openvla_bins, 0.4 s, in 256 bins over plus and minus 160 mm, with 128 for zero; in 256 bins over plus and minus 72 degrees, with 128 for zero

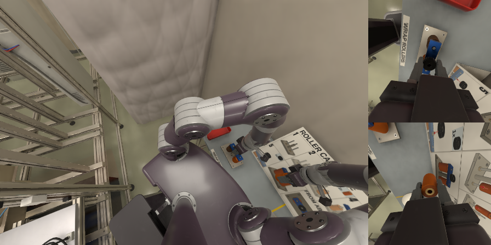R 490 268 596, 0 46 89, 93 -33 17, 38. L 306 161 697, 0 46 89, 89 -41 21, 33. Base. Camera 1687, 0 -46 -89

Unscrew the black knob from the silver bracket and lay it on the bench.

128 128 128 128 128 128 65 128 127 127 128 99 71 53 128 128 128
